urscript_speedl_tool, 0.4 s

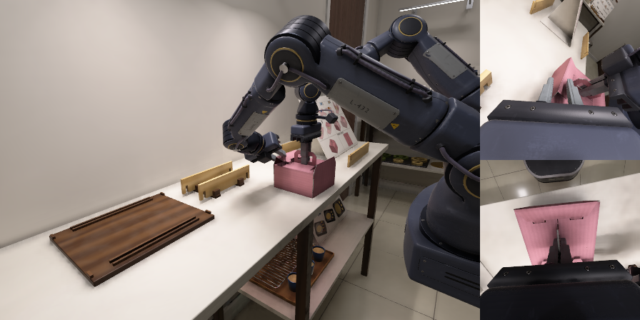R 206 249 821, 0 100 0, -70 0 -71, 2. L 120 236 844, 62 47 63, 77 -51 -38, 26. Base. Camera 1179, -1 28 96, 100 4 0

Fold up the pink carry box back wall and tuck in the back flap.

speedl(in_tool([0.000, 0.000, 0.000, 0.00, 0.00, 0.00]), a=5) # right
rq_move(255) # right
speedl(in_tool([-0.007, -0.029, 0.012, 0.00, 0.00, 0.00]), a=5) # left
rq_move(196) # left
set_base([0.000, 0.000, 0.000])
